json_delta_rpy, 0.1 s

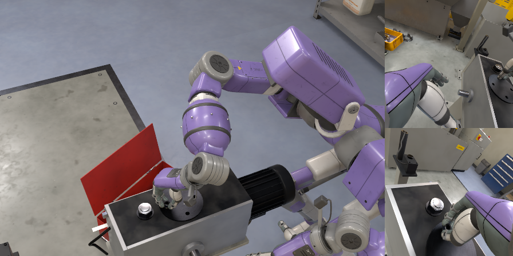R 652 -44 643, 0 0 -100, 54 -84 0, 6, tips 16 37 123, 24 58 125, 6 58 124, -10 40 62. L 489 177 676, 7 -74 -66, -91 -32 27, 96, tips 15 12 123, 21 -106 124, 4 -106 125, -13 -107 122. Camera 959 648 1690, -33 -62 -71, -90 43 4

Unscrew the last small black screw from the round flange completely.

{"right": {"position": {"x": -0.4, "y": -0.3, "z": -0.4}, "rotation": {"roll": 0.2, "pitch": 0.2, "yaw": 10.6}, "grip": 0.00, "thumb": {"thumb_x": -0.6, "thumb_y": -1.7, "thumb_z": 1.0}, "ring": {"ring_x": 0.0, "ring_y": 0.0, "ring_z": -1.5}}}
